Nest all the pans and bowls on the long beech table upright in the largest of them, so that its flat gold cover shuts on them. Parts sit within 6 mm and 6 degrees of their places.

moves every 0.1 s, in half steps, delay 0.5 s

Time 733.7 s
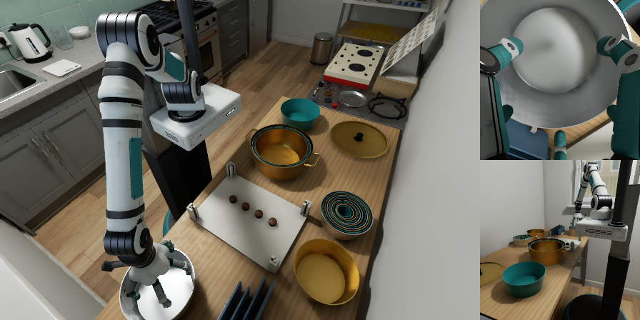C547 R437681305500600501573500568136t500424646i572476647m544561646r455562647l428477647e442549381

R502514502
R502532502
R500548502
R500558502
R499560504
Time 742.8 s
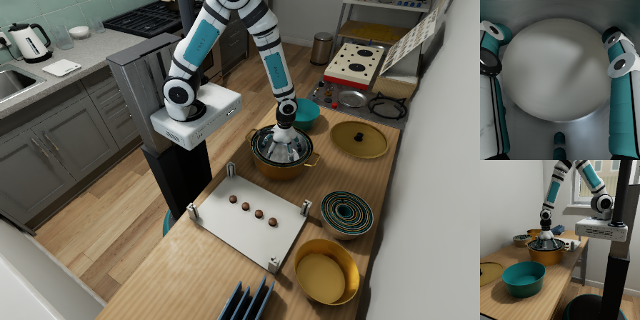C547 R540694439500600500573500568156t500410644i581473649m550567649r450568650l418471649e496540441

hold
R496498497
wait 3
Rt500493499i501501497m501503497r499502497l500502498
Rt500497501i498502497m499500497r501499497l504503498
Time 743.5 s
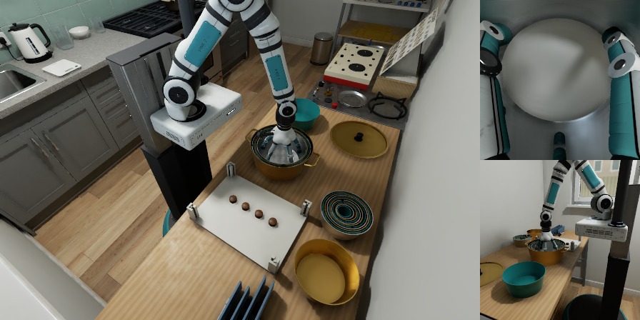C547 R540696439500600500573500568156t500410644i581473649m550567649r450568650l418471649e497541441

Rt500501503i494503498m497497498r504497497l507504499
Rt500505502i491503499m496495498r505495498l510504499
Rt500509501i496501500m498498499r502498499l503502499
R496500499t500511501i497501500m498498500r502497500l503502500
Rt500509500i499500500r500499500
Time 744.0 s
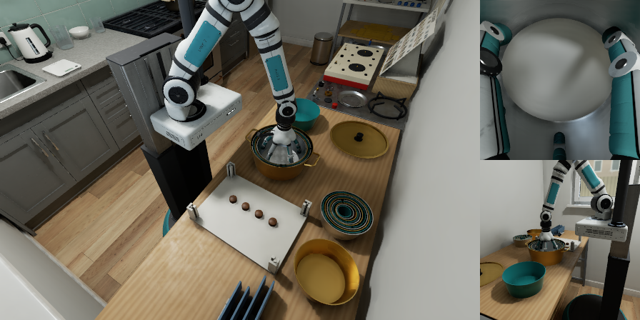C547 R540696439500600500573500568156t500409644i582472648m550567649r450567649l417471648e497541441

Rt500512503i478507502m487482502r513482502l522507502
Rt500498500i499500500m499499500r501499500l501500500
R498498500t500499499
R498484500t500500498i507498498m504506498r496505498l493498498
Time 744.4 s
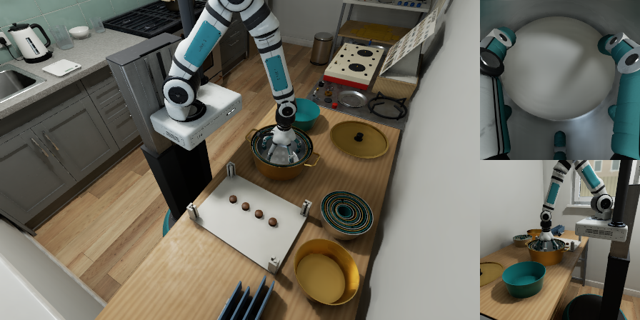C547 R540696439500600500573500568144t500416647i574476647m546563647r454563647l426476647e497541441

R498456500t500504499
R498428502t500506500i493503500m496494500r504494500l507502500
R499410504t500502500i499500500m500499500r501500500l501500500
R507410519i501500500m501501500r500501500
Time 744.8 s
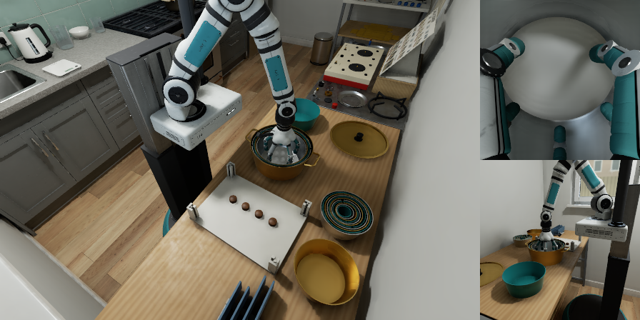C547 R540696439500600500573500568126t500423648i565479648m540555648r460555648l435479648e497541441

R521424546l497499500
R534448570
R540474583r499501500
R543492590
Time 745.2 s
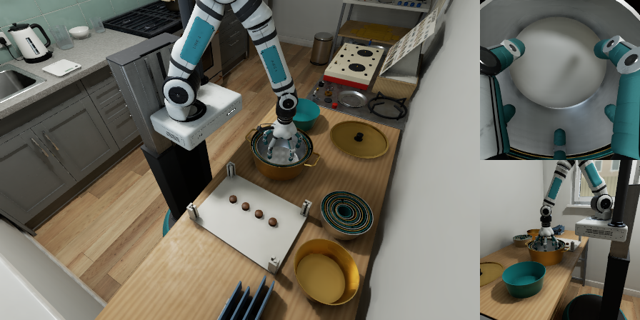C547 R540685439501600500573500568126t500427647i567478647m541557647r458557647l433478647e490536441

R542498592
R542500592
R543500590
R543498590
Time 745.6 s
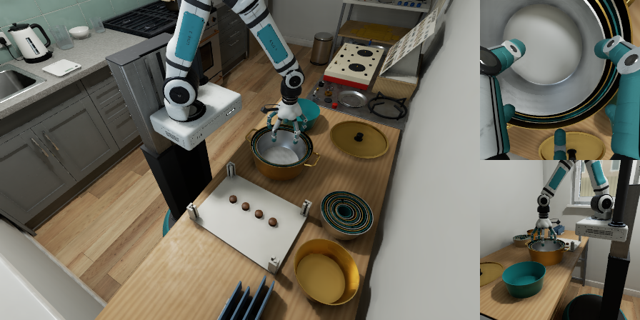C547 R545671450501600500573500568129t500427647i569478647m543559647r458559647l431478647e479531445

R542498592
R542498592
R542498592
R543502590
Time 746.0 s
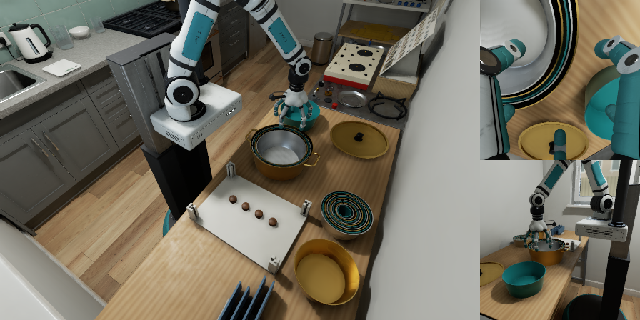C547 R555671470500600499573500568130t500427647i569478646m543559647r457559647l431478647e485534453

R541510587
R533526572
R521542548
R509544522
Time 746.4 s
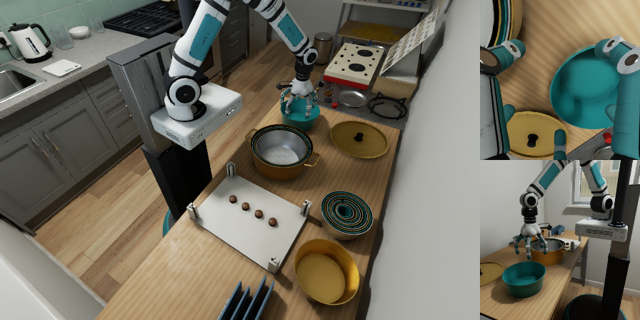C547 R564671490500600499573500568130t500427647i569478646m543559647r457559647l431478647e492539461

R503532507
R500518500
hold
hold
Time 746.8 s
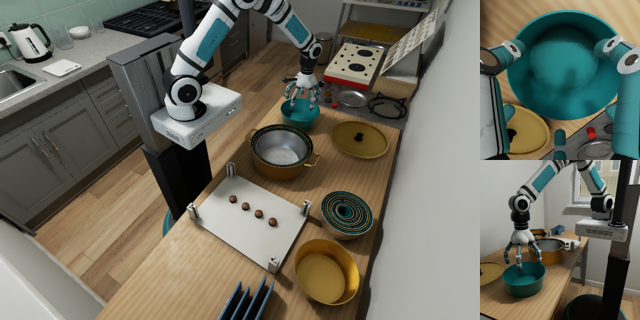C547 R573675508500600499573500568130t500427647i569478646m543559647r457559647l431478647e500548471

R498496500500500500500
hold
R498498500
R496510499
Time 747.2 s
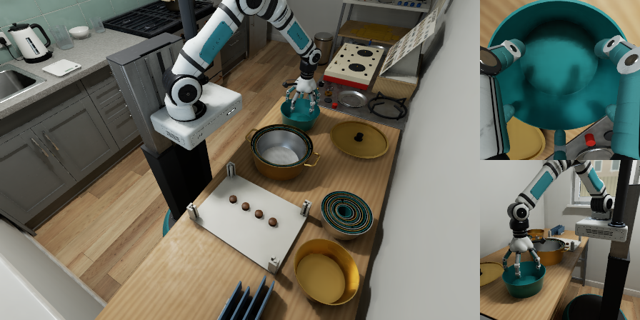C547 R574682509500600500573500568130t500427647i569478646m543559647r457559647l431478647e504553474

R496528497
R496548497
R496562497
R496558497
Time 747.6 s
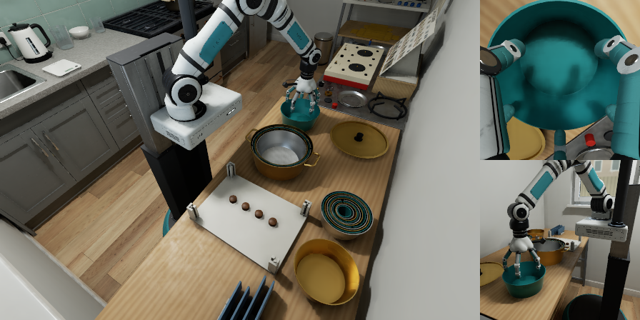C547 R574682510500600500573500568130t500427647i569478646m543559647r457559647l431478647e504553474

R496542497
R496522497
R496508499
hold
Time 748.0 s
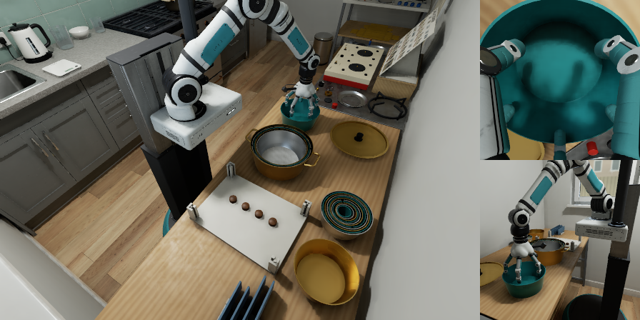C547 R573689509500600500573500568130t500427647i569478646m543559647r457559647l431478647e506556475

hold
hold
hold
hold
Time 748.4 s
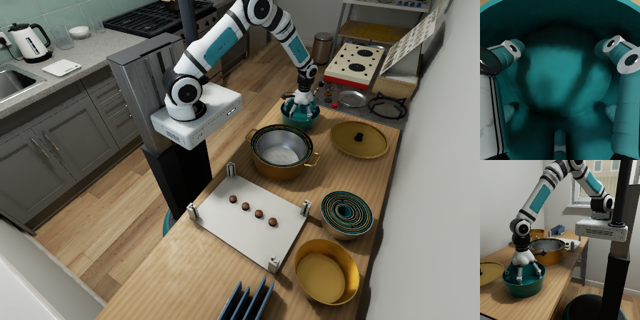C547 R573698509500600500573500568130t500427647i569478646m543559647r457559647l431478647e510561477

hold
R498496498
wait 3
Rt500496500i503499500m502503500r498503500l497499500
Rt500493500i507498500m504506500r496506500l493498500
Rt500490500i510497500m506508500r494508500l490497500
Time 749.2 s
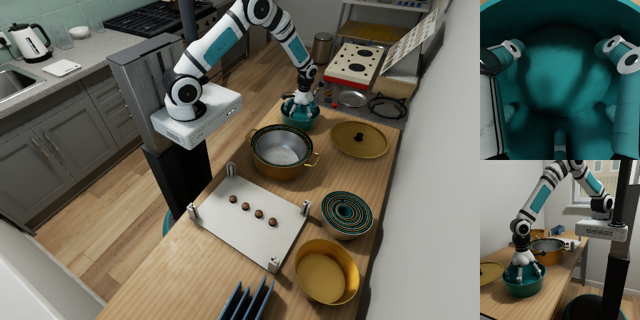C547 R573698509500600500573500568130t500427647i569478646m543559647r457559647l431478647e510561477

Rt500489500i511496500m506509500r493509500l489496500
Rt500492500i511496499m506509499r493509499l489496499
Rt500488497i512496497m508511497r492511497l488496497
R498500500t500482493i517494493m511516493r489516492l482494492
Rt500476488i524492488m515521488r485521487l476492487
Rt500470482i530490483m519527482r481527482l469490482
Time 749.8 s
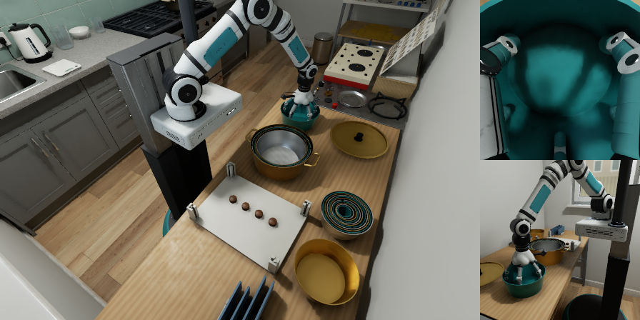C547 R573698509500600500573500568147t500418647i577475647m548566647r452566647l423475647e510561476

Rt500466479i537488476m523533475r476533475l462488475
Rt500462474i544486468m528540467r472540467l455486468
Rt500484494i531492483m520531481r480532481l469492483
Rt500473487i530493484m521533481r480534480l469494484
Rt500467483m521532478r479534477l469492482
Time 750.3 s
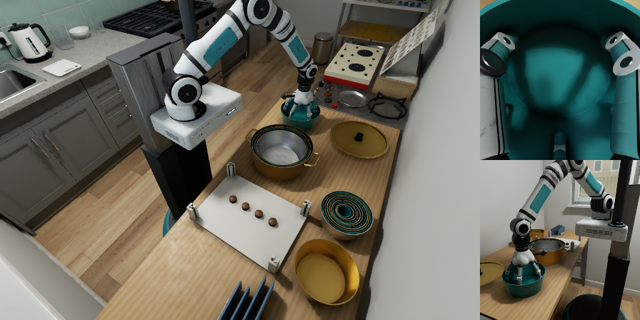C547 R573697509500600500573500568148t500417648i579474648m548566649r452566648l422474648e510561476

Rt500467484i530488482r478531476l469488482
Rt500467483i529489483m522531476r478533475l470489483
Rt500466482i529490484m522533476
Ri528490485m522533475r478535474l471490484
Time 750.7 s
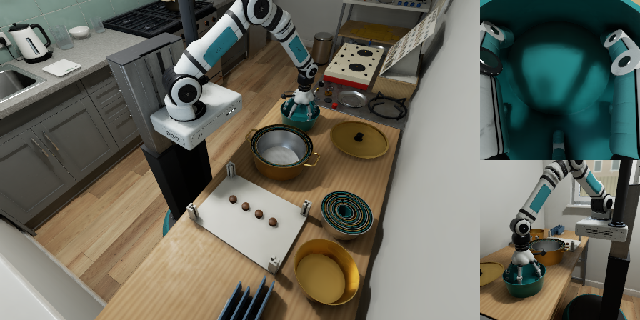C547 R573697509500600500573500568147t500414644i579473649m548563651r452563651l421473649e509561476

hold
hold
hold
R496492497
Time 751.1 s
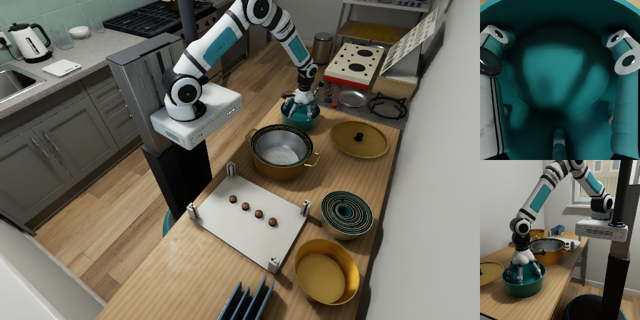C547 R573697509500600500573500568146t500414645i580473647m548563652r452563652l421473648e509561476

R496480497
R498466500
R496462499
R496474499
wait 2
R500474500
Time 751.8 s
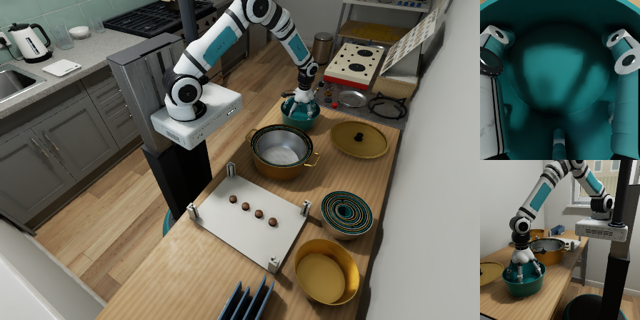C547 R573694509500600500573500568146t500414646i580473647m548563652r453563652l421473648e509560476

R498448500
R496422497
R495408495
R489402480
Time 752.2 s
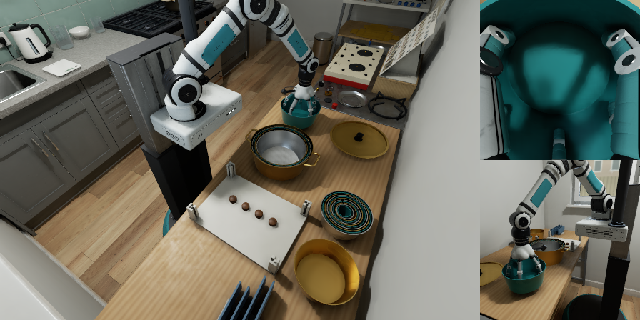C547 R573691509500600500573500568146t500413646i580473647m548563652r453563652l421473648e507557475

R478412458
R464442430
R455474410
R452492403
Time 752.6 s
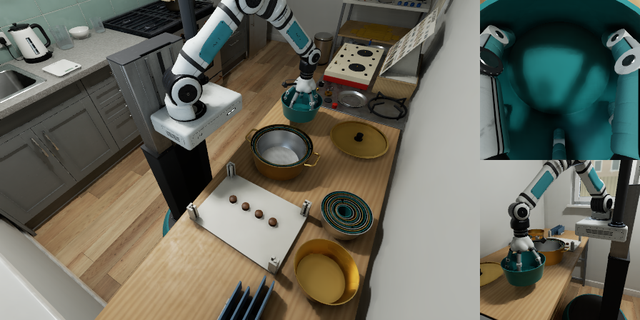C547 R573679509500600500573500568146t500413646i580473647m548563652r453563653l421473648e503552473

R452496403
R451498401
R449498401
R451498401
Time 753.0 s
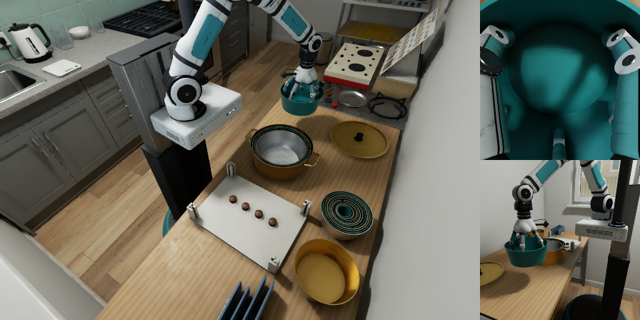C547 R568663498500600500573500568147t500413646i580473647m548563652r453563652l421473648e493541465

R450496403
R450496403
R450500403
R454514406
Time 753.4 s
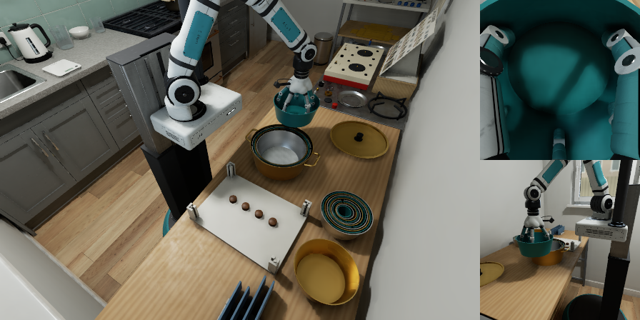C547 R558663476500600500573499568147t500413646i580473647m548563652r453563652l421473648e484534456

R459534415
R471564441
R483588469
R492592489
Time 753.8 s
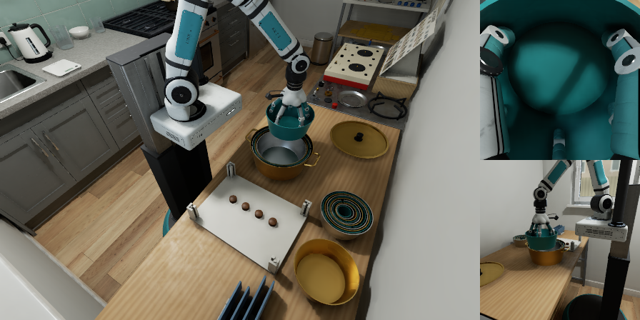C547 R548663455500600501573499568147t500413646i580473647m548563652r453563652l421473648e476529448

R497578495
R498556498
R498536500
R498524500
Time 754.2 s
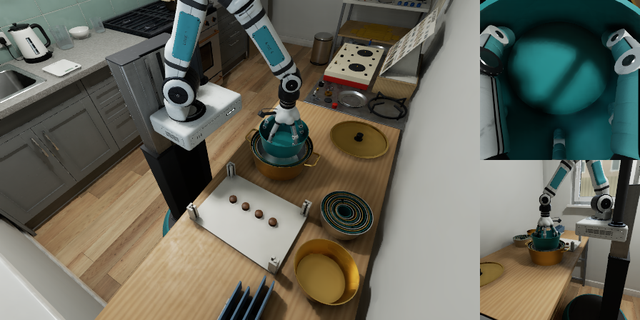C547 R540673440500600501573500568147t500413646i580473647m548563652r453563652l421473648e476529442

R496518499
R496510499
hold
hold
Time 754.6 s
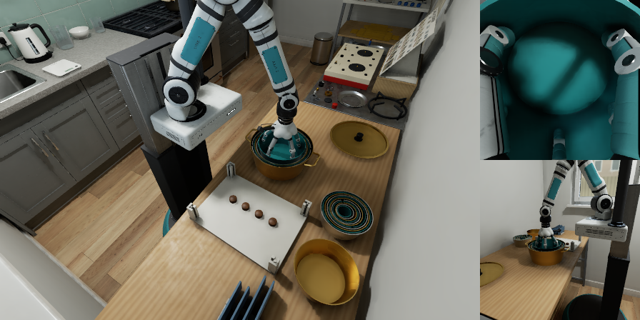C547 R540689439500600500573500568147t500413646i580473647m548563652r453563652l421473648e490536441

Rt500500501i500501499m509516491r490517491l499501499
Rt500504501i497502499m502506494r497506494l502502499
Rt500506500i494503499m500502494r499502494l506502499
Rt500507500i491502500m499497495r502497495l508502500
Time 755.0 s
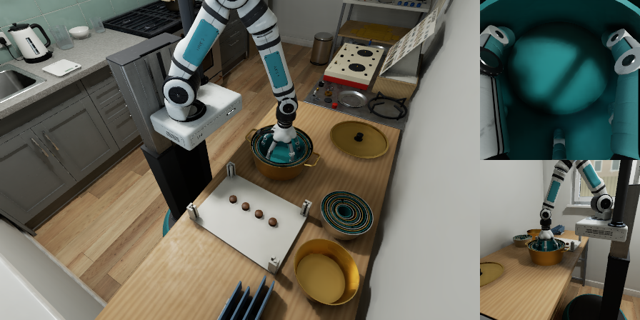C547 R540693439500600500573500568147t500413646i580473647m548563652r453563652l421473648e494539441

Rt500510500i495502500m498497497l509503500
Rt500508500i495502500m497495499r503496499l504501500
Rt500501500i496501500m498497500l504501500
Rt500499500m497497500r502497500
Rt500499500m497497500r502497500
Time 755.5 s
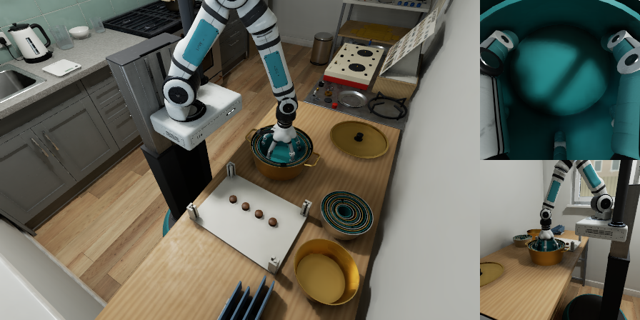C547 R540693439500600500573500568147t500418647i577475647m548566650r452566650l423475647e494539441

Rt500502500r502497500
Rt500506501i489504501m495492501r506492501l510503501
R498494500t500500499i499501500m500499500r500499500l501500500
R498468500t500502500i497501500m499498500r501498500l502501500
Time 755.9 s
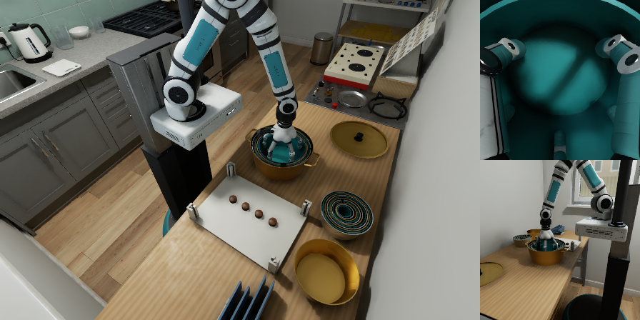C547 R540693439500600500573500568133t500426647i569478647m544561647r456561647l431477647e494539441

R498436498t500504499i497501499m498497499r502498499l502501499
R498412486t500509500i493502500m495494500r505494500l507503500
R501406468t500511500i490503500m494492500r506492500l510503500
R506430434t500510500i495502500m497496500r503496500l504501500
R511462407i495501500m497496500r502496500l504501500
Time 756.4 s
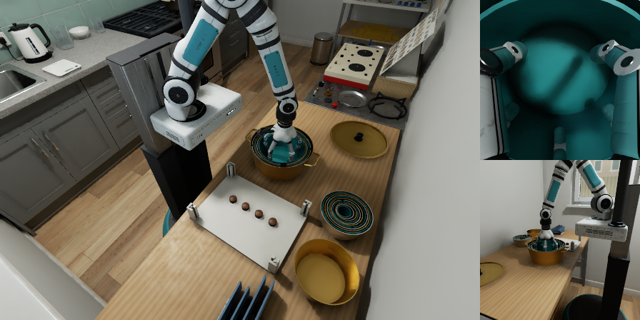C547 R540692439500600500573500568123t500429647i564479647m540555647r459556647l436479647e494539441

R513486393t500496500m499498500
R513496389t500508499i480506497m487482497r513482497l521507497
R512500386t500501500i499501500m500499500r501500500l501500500
R512500386i500501500m499499500r502498500l501501500
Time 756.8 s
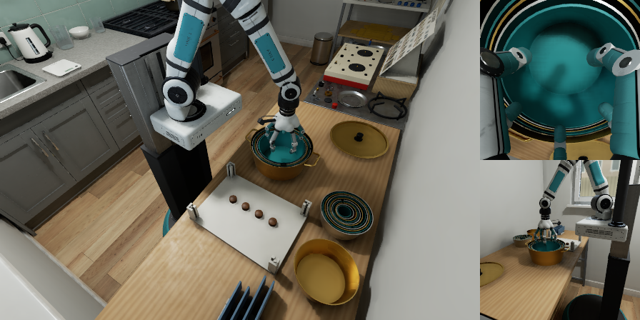C547 R541674434501600500573500568107t500438647i557482647m536549647r464550647l443481647e480531441

R511500388t500498500i509497501m505507501r495506501l492497501
R511500388r498503500l496499500
R511500388
R511500388
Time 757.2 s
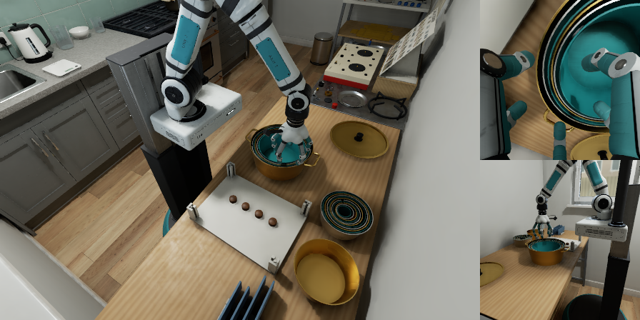C547 R544671411500600501573500568088t500444646i546485646m529540646r470541646l453485646e479531433

R511498388
R511498388
R511498388
R511500390
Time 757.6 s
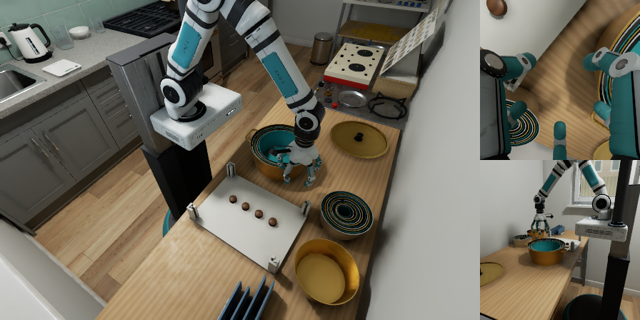C547 R547671387500600501573500568096t500443646i553483647m533545647r467545647l447483647e484535423

R511500390
R511498390
R511498388
R511500388
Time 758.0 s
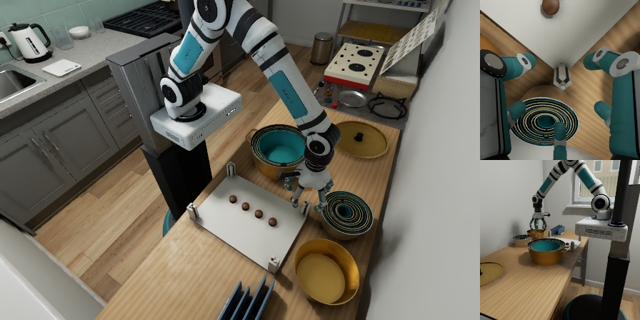C547 R550671363500600501573500568097t500443646i553482647m533545647r467546647l447483647e488542412

R511506390
R510516398
R507536426
R503552454
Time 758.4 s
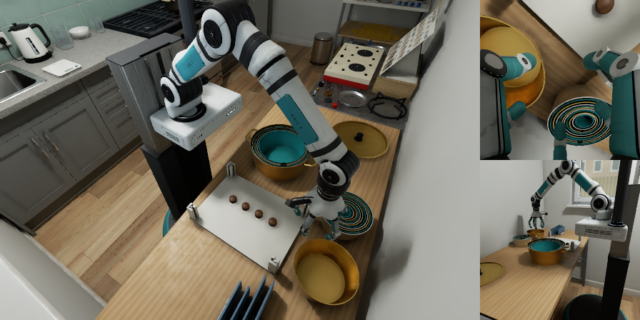C547 R554671339500600501573500568097t500443646i553482647m533545647r467546647l447483647e492551399

R501546480
R499530494
R500512502
hold
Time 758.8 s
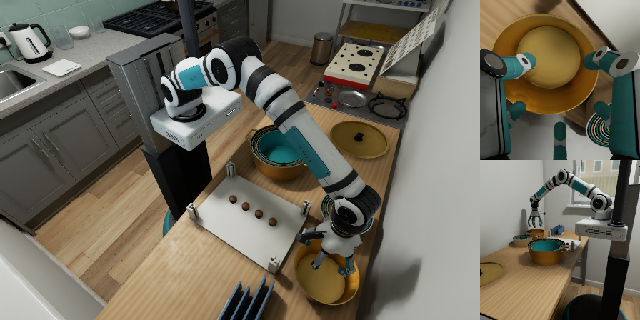C547 R557674316499600501573500568097t500443646i553482647m533545647r467546647l447483647e495566387

hold
hold
hold
hold
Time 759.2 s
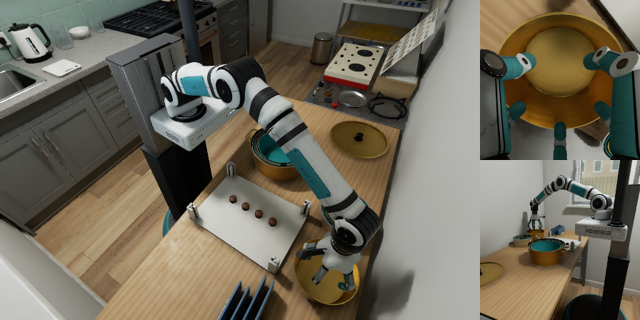C547 R557683312500600500573500568097t500443646i553482647m533545647r467546647l447483647e497576382

R498498502
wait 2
R498516502
R498536502
R500556502
R500566502
R498566502
R498558500
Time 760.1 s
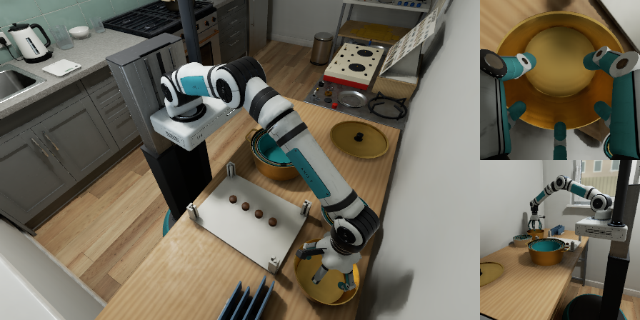C547 R557683312500600500573500568097t500443646i553482647m533545647r467546647l447483647e498576382

R498544502
R498528502
R498510502
hold
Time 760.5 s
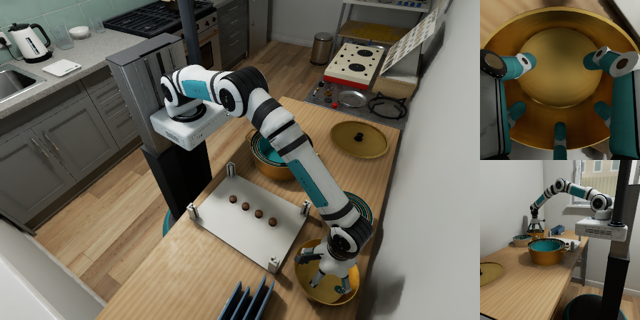C547 R557694312499600500573500568097t500443646i553482647m533545647r467546647l447483647e499582380

hold
Rl499500500
R500498500t500495502i505499501m503504501r497504501l495498501
Rt500485503i515495502m509513502r490513502l485495502
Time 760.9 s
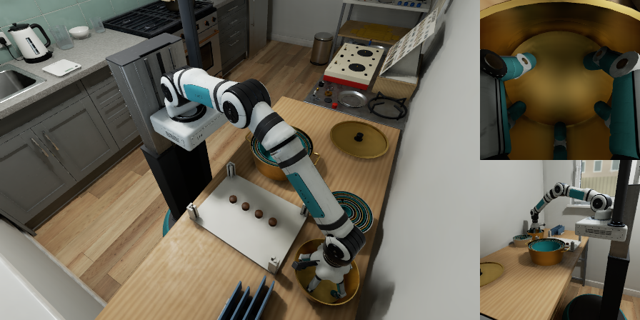C547 R557704312500600500573500568097t500443646i553482647m533545647r467546647l447483647e501589379

Rt500475502i525492501m516522501r484521501l475492501
Rt500476499i527491499m516523499r484522499l474491499
R498498502t500481497m513518497r487518497l479493497
Rr488516496l481493496
Rt500477494i523493493m514520493r486520493l477493493
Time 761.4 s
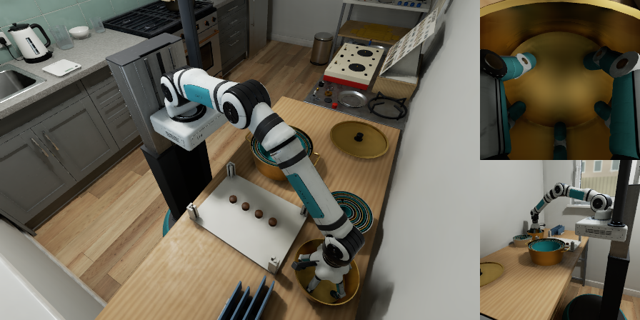C547 R557705312500600500573500568099t500442647i554482647m534546647r467546647l446482647e501589379

Rt500474492i527492491m517523491r484523491l474492491
Rt500472490i530491489m519526489r482526489l471491489
Rt500469489i533490487m521529487r479530487l467490488
Rt500485498i535490486m522531486r478531486l466490487
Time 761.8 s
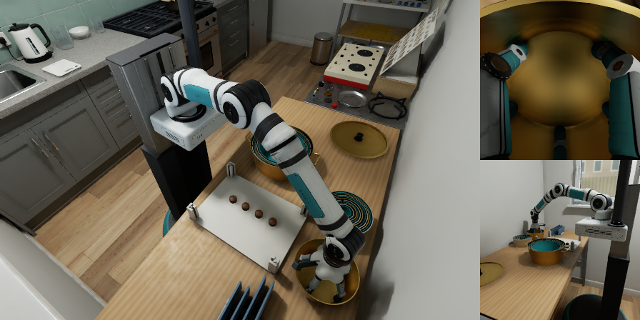C547 R558704312500600500573500568124t500429651i567478652m541557652r459557651l433478651e501589379

Rt500488498
Rt500487497l466489485
Rt500478493r478529486l465487485
Rt500472491i535487486m521528486r478527486l465485485
Rt500470490l465485485
Rt500470489i535487485r478528485
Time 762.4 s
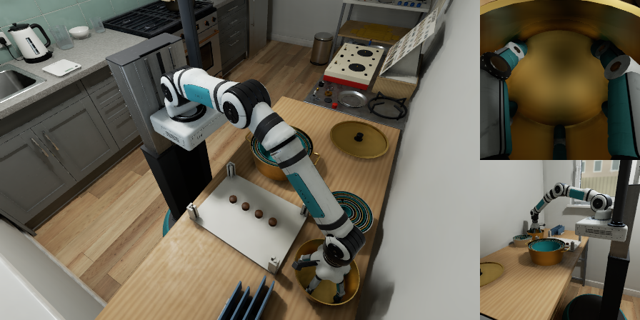C547 R558704312500600500573500568124t500428651i567477652m541556652r459556653l433478653e501589379

hold
hold
hold
hold
R496494501
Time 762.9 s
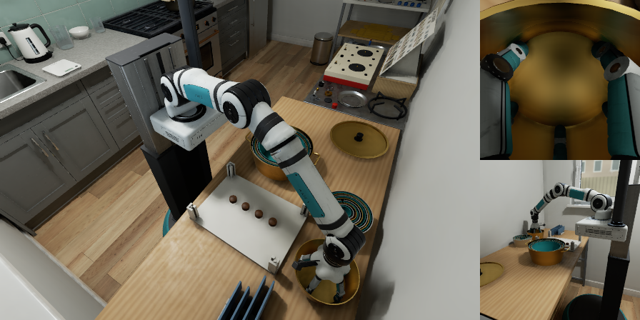C547 R558704312499600499573501568125t500429652i567478653m541557653r459557653l433479653e501589379

R496482501
R498466500
R498456502
R498458502
R498466502
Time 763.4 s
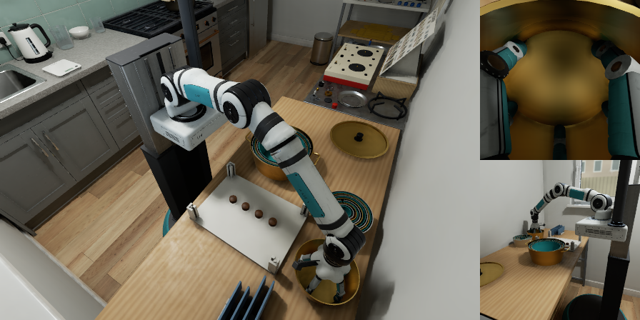C547 R558704312500600500573500568125t500428650i567478652m541556653r459556653l433478653e501589379

R498480500
hold
hold
hold
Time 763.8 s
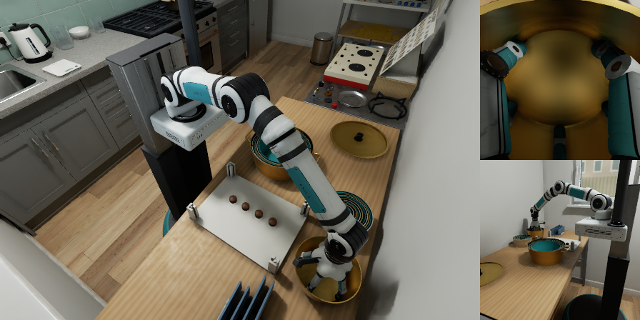C547 R557698312500600500573500568125t500428650i567477652m541556653r459556653l433478653e500585379

R498474502
R498448502
R499420504
R496408512
R494410536
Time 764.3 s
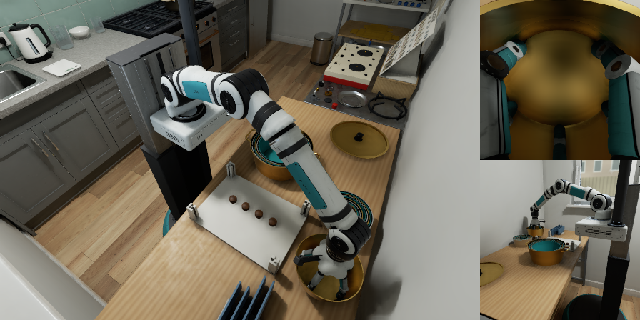C547 R557695312500600500573500568125t500428650i567477652m541556653r459556653l433477653e499582380

R490428565
R486458591
R484482603
R485494607
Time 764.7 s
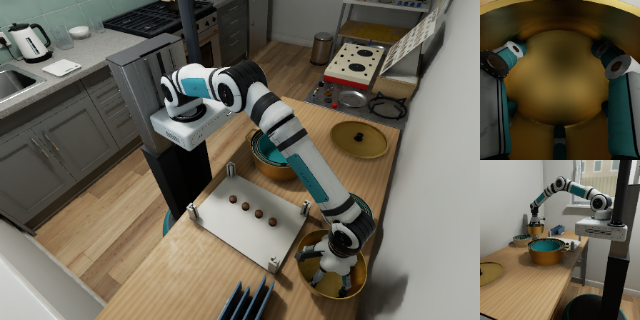C547 R557685312500600500573500568125t500428650i567477652m541556653r459556653l433477653e498577382

R483496607
R483498607
R483498607
R483496607
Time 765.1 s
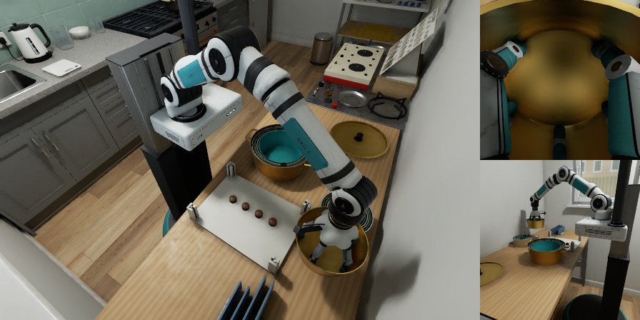C547 R555671325500600499573500568125t500428650i567477652m541556653r459556653l433477653e494560391

R483496607
R483496607
R483496607
R481496606
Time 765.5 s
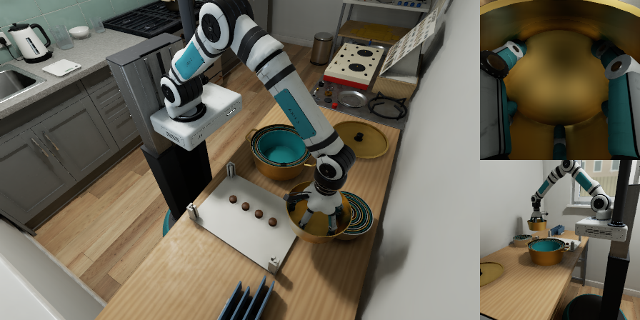C547 R552671348500600499573500568125t500428650i567477652m541556653r459556653l433477653e490548403

R481498606
R483498607
R483496607
R484496605
